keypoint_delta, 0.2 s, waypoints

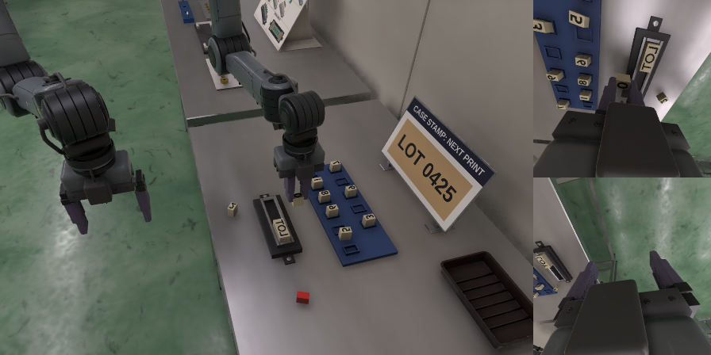R -259 505 460, 0 100 0, -97 0 -26, 94. L 65 615 632, 0 100 -1, -97 0 -26, 23. Base. Camera 712, 0 67 74, 100 0 0

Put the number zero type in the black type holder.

R500500501 L484505499505499501494499498 B500500500
